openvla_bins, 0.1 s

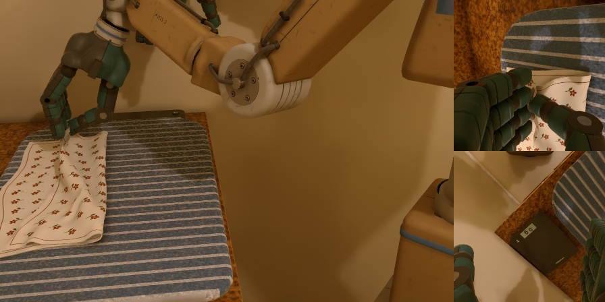R -89 -275 1066, 2 89 46, -62 37 -69, 156, tips 0 -96 181, 43 93 184, 14 93 184, -14 93 184, -43 93 184. L -302 -60 929, -51 80 33, 85 40 34, 0, tips 0 13 180, 43 -7 184, 14 -7 184, -14 -7 184, -43 -7 184. Camera 515, -1 -89 -46

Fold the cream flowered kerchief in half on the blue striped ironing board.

128 128 128 128 128 128 255 128 128 128 128 128 128 128 128 128 128 128 128 128 128 128 128 128 128 128 128 128 0 128 128 128 128 128 128 128 128 128 128 128 128 128 128 128
